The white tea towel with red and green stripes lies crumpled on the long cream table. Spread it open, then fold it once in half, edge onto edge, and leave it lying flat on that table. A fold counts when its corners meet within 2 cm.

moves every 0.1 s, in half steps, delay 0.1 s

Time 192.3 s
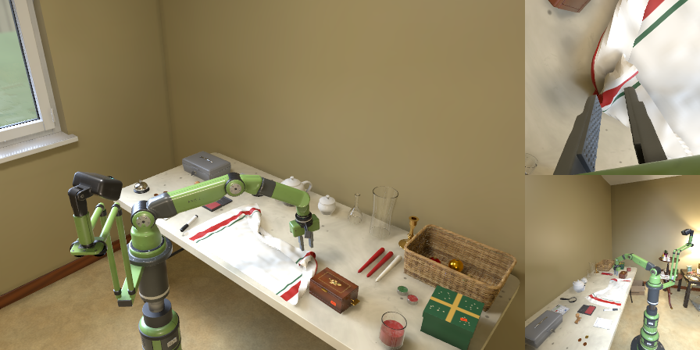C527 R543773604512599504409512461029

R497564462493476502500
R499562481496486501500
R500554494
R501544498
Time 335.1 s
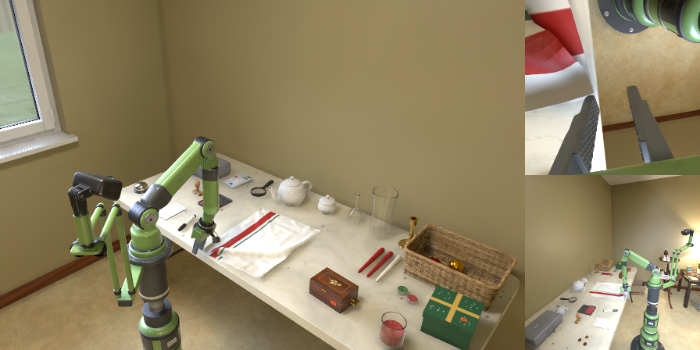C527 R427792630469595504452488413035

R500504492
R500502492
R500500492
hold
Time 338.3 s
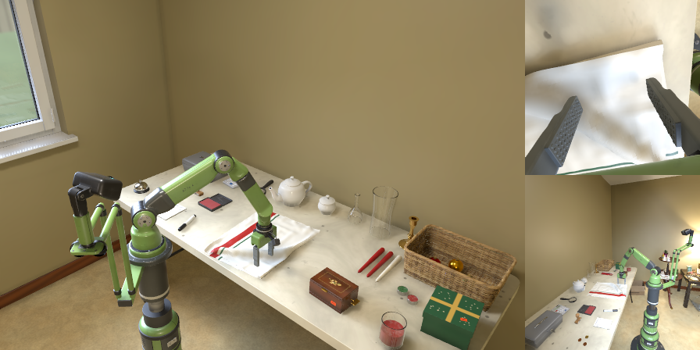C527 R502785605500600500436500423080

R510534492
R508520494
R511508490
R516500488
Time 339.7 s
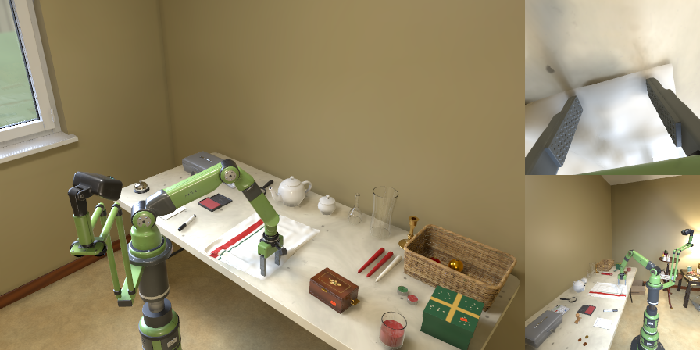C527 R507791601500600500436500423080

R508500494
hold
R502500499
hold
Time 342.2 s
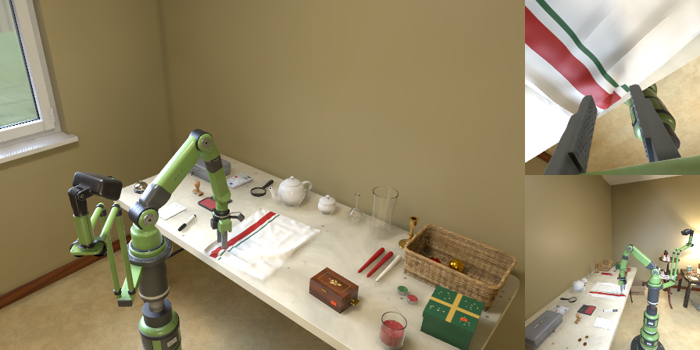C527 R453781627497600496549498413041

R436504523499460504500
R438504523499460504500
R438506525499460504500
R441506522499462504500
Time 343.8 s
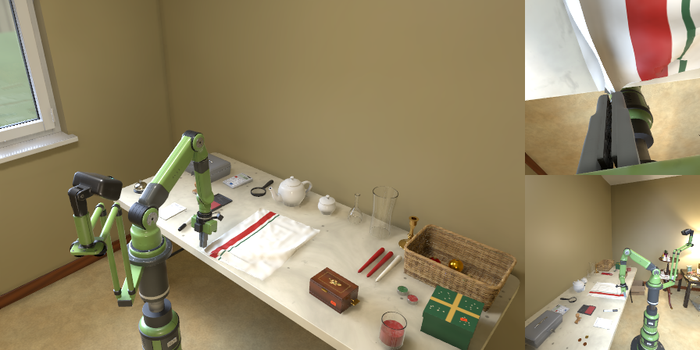C527 R435789631492599487581499442003

R500520500
R500516500
R499512502
R499512502
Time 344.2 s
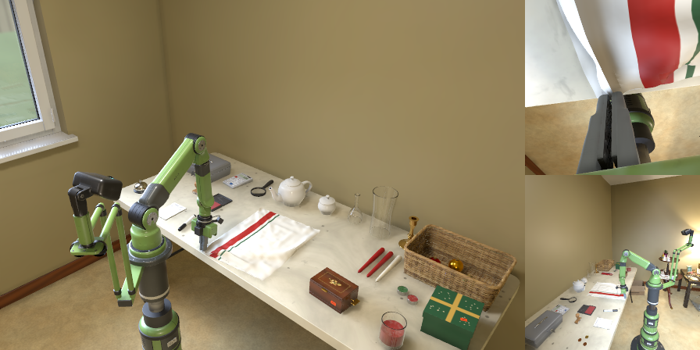C527 R435792630492599487581499442003

R498512501
R495508503
R495502505
R494500507
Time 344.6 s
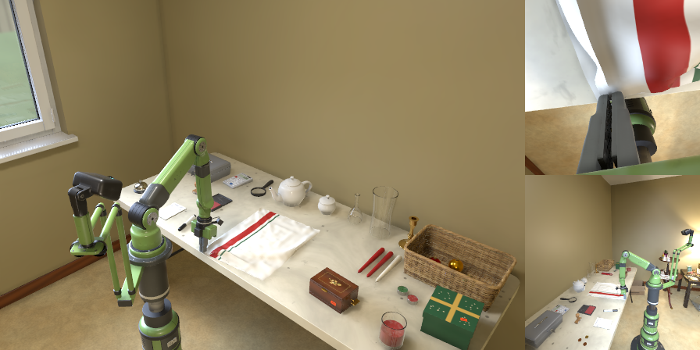C527 R434794631492599487581499442003

R495500505
R497504503
hold
R499504502
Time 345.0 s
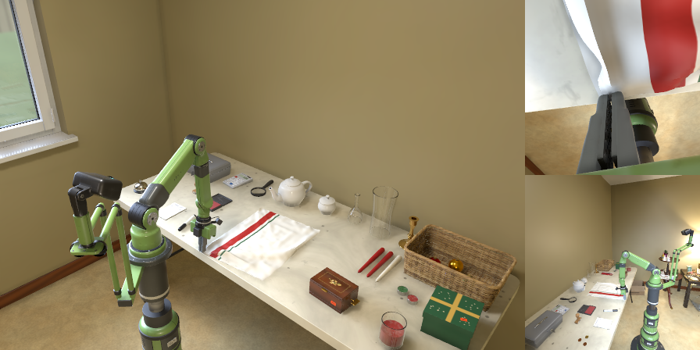C527 R433795632492599487581499442003

R500500500
R500488500
R500474500500500500540
R503462503502502499540
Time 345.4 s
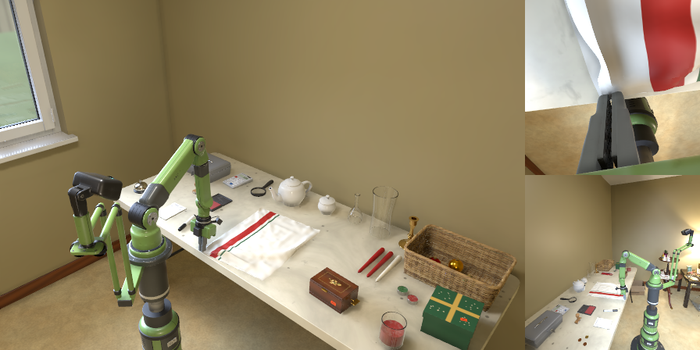C527 R433792632492599487581499442003

R505456505505504497540
R510452509508504494539
R512454509508506494500
R511470507507504496500
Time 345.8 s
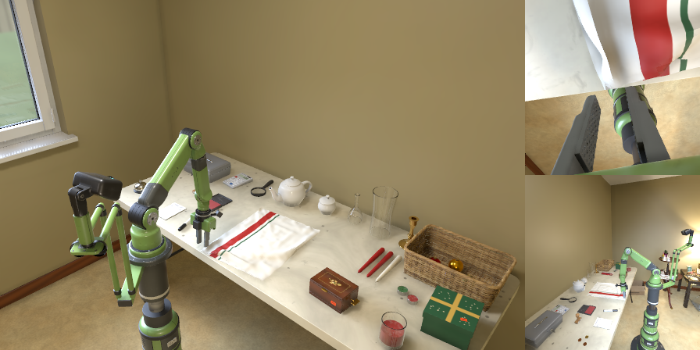C527 R435783634495600492580499440045

hold
hold
hold
hold
hold
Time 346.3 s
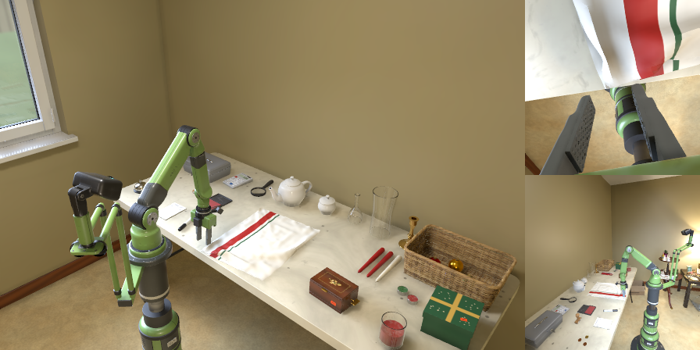C527 R435782634495600494579500439045

R515466512505502495540
R534430521510506492540
R547408527513508489540
R549408527513508489540
R555410527513508489540
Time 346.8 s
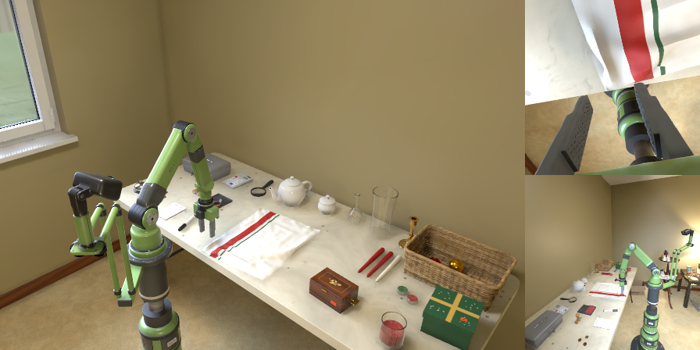C527 R441771637500600499577500436057

R564414525513510489533
R571418523512510487500
R573422521512510487500
R575420520512512487500
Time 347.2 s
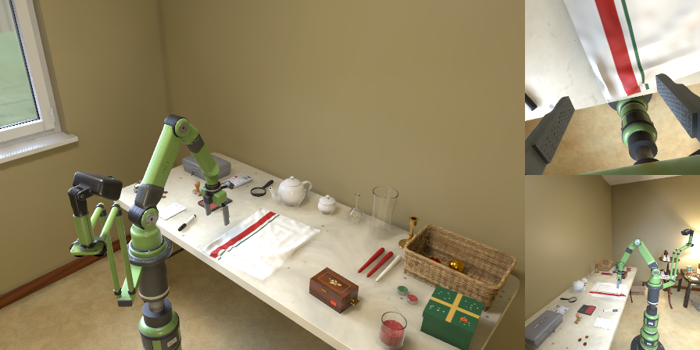C527 R455752643509599509573500431104

R576420518512512487500
R574420517512512487500
R573422515512512487500
R574420517512512487500
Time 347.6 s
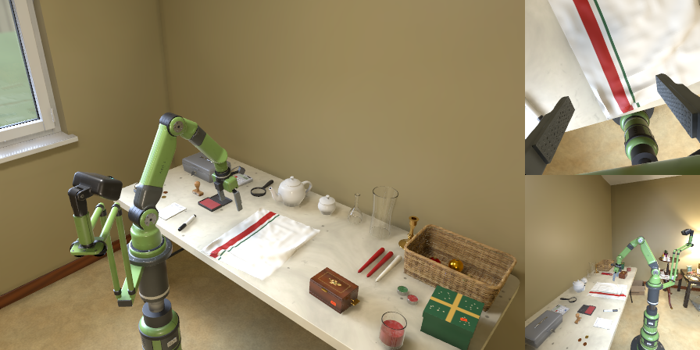C527 R468738646518597515567500426104

R571426514512510487500
R545452510508506492500
hold
hold
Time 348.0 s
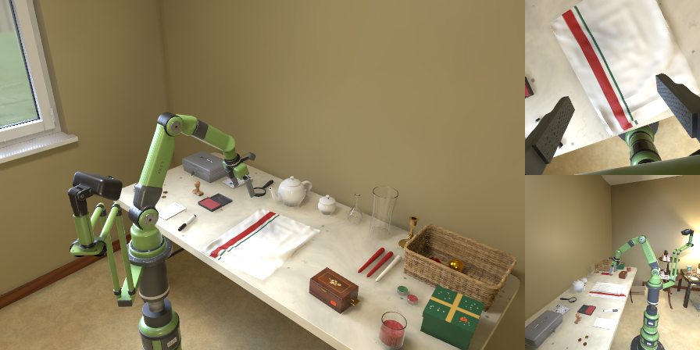C527 R481724649526594521562500422104

R500500500
hold
hold
hold
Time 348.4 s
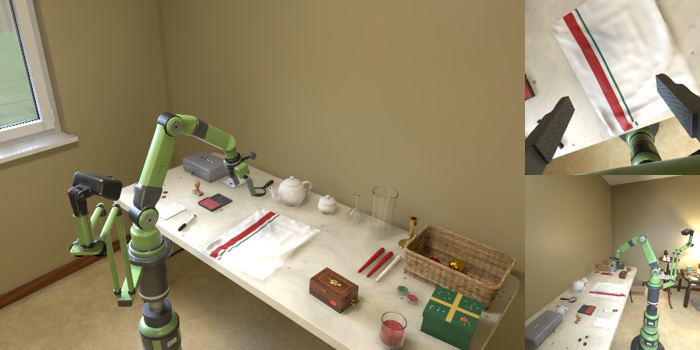C527 R481723649526594521562500422104

hold
hold
hold
hold
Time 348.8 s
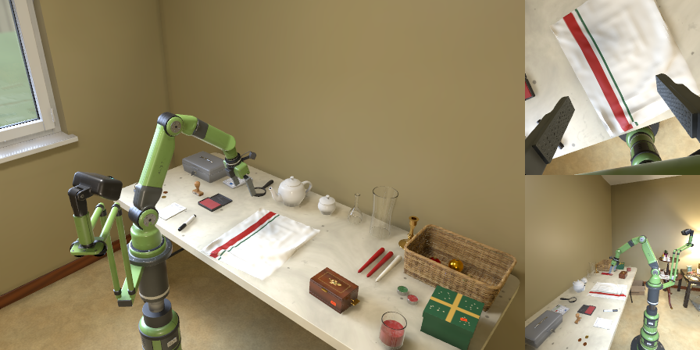C527 R481723649527594521562500422104

done
